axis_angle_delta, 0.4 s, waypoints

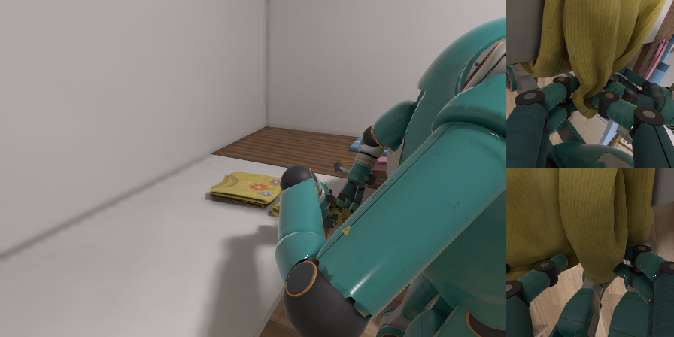R 257 -106 784, 22 41 -88, -17 -88 -45, 48, tips 0 -33 145, 12 32 146, -12 32 146. L 272 -19 825, -13 -76 -64, 16 -65 74, 0, tips 0 4 142, 12 -9 147, -12 -9 146. Base. Camera 117 694 1229, 44 -82 -37, -88 -48 -1

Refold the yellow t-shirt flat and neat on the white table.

right position: 0.1 -0.3 0.0; rotation: -0.96 0.07 -0.27 1.7; gripper: 0.0; thumb: 0.0 2.9 -0.9; index: 0.0 -2.3 -0.6; middle: 0.0 -2.3 -0.6
left position: 0.0 0.0 0.0; rotation: -0.10 -0.94 -0.33 0.1; thumb: 0.0 -1.5 -0.8; index: 0.0 1.7 -0.9; middle: 0.0 1.5 -0.8
base: 0.0 0.0 0.0
